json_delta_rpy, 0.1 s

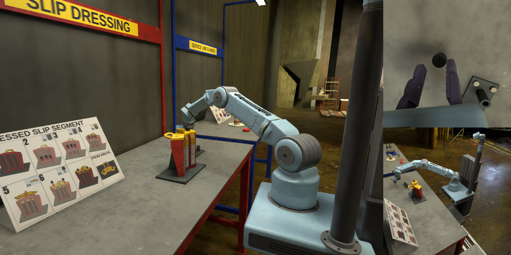R 678 -441 66, 21 -36 -91, -87 -49 0, 34. Base. Camera 66 818 440, 41 -88 -22, -91 -42 0

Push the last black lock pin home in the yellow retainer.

{"arm": {"position": {"x": 0.9, "y": -2.0, "z": -5.9}}}
